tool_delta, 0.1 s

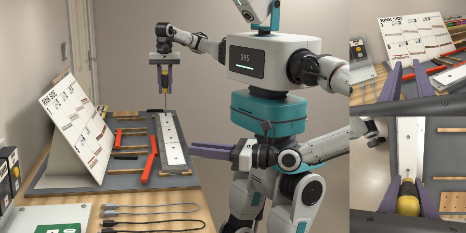R -45 379 1688, 0 100 1, -100 0 6, 29. L 50 401 1045, -94 0 34, 34 0 94, 24. Base. Camera 531, 0 28 96, 100 1 0

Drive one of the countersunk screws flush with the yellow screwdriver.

R499499502499500446490 L500500500 B500500500
